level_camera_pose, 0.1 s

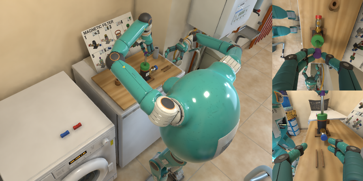R 280 998 1180, -71 34 -61, -65 0 76, 54, tips 0 -36 146, 12 35 147, -12 35 147. L 100 865 1066, 11 99 9, -65 0 76, 15, tips 0 17 145, 12 -15 146, -12 -14 146. Base. Camera 1116, 3 75 66, 100 -4 0
R570749545429534439435500576054t500500500i500500500m500500500 L525716517511599509435500576015t500500500i500500500m500500500 B500500500

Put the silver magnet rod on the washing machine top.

R570749545429534439435500576055m500501500 L525711517511599509435500576001t500487495i500511496m500510496
